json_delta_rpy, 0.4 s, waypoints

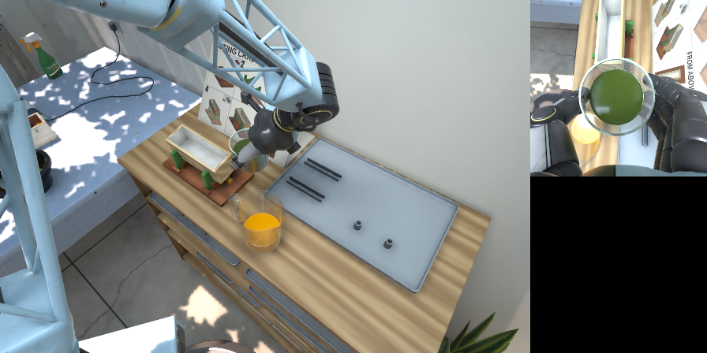R 511 -345 219, 46 33 -83, 59 -81 1, 87, tips 0 -59 176, 30 47 178, 0 52 178, -30 44 178. Base. Camera -10 -265 756, 62 -13 -78, -25 -97 -4

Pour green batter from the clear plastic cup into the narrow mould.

{"arm": {"position": {"x": 45.8, "y": 47.5, "z": -2.4}, "rotation": {"roll": 0.8, "pitch": -0.2, "yaw": 0.1}, "grip": 0.47, "thumb": {"thumb_x": 0.0, "thumb_y": 8.3, "thumb_z": 0.0}, "index": {"index_x": 0.0, "index_y": -6.7, "index_z": -1.3}, "middle": {"middle_x": 0.0, "middle_y": -3.7, "middle_z": -0.3}, "ring": {"ring_x": 0.0, "ring_y": -6.4, "ring_z": -0.6}}, "base": {"forward": 0.3, "left": 0.0, "turn_left": 0.0}}
